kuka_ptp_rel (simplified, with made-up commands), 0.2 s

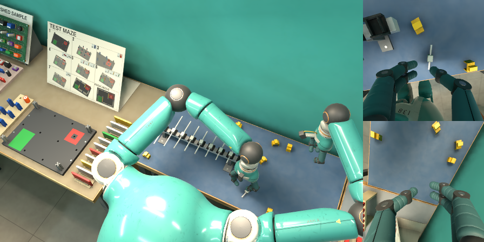R joints 132 96 -83 103 110 -100 15, 481 -357 168, 0 0 -100, 93 38 0, 24, tips 0 -21 146, 12 20 147, -12 20 147. L joints 142 16 -84 96 -71 79 2, 317 -163 60, -1 1 -100, -28 -96 -1, 24, tips 0 21 145, 12 -20 146, -12 -20 147. Torso joints 337. Base. Camera -244 -263 1262, 49 30 -82, 45 -89 -5

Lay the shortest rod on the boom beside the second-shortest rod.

R: GRIP(23.7)
L: PTP_REL {A1 -0.18, A2 -2.20, A3 -0.17, A4 -2.94, A5 -0.60, A6 -0.21, A7 -0.71}
L: GRIP(24.6)
